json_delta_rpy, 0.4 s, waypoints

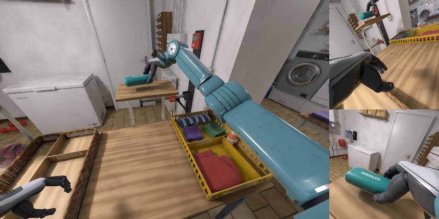R 731 -73 417, 11 50 -86, 97 11 19, 53, tips 15 12 125, 21 81 125, 4 80 125. L 355 283 162, -2 -39 -92, -84 51 -20, 41, tips 15 -19 125, 21 -75 125, 4 -75 125. Base. Head -14 34. Camera 143 -22 612, 80 -20 -57, -25 -97 0

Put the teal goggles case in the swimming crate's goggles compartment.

{"right": {"position": {"x": -83.8, "y": -80.7, "z": 49.5}, "rotation": {"roll": -0.3, "pitch": -1.3, "yaw": -11.8}, "grip": 0.40, "thumb": {"thumb_x": 1.0, "thumb_y": 27.0, "thumb_z": -6.0}, "index": {"index_x": -0.5, "index_y": -18.5, "index_z": -2.9}, "middle": {"middle_x": 0.2, "middle_y": -9.5, "middle_z": -1.9}}, "left": {"position": {"x": -0.1, "y": -0.1, "z": 0.0}, "thumb": {"thumb_x": 0.1, "thumb_y": 0.3, "thumb_z": 0.0}, "index": {"index_x": 0.0, "index_y": -0.1, "index_z": 0.0}, "middle": {"middle_x": 0.1, "middle_y": 0.2, "middle_z": -0.1}}, "base": {"forward": -0.1, "left": 0.0, "turn_left": 0.0}, "head": {"pan": -0.1, "tilt": 0.1}}
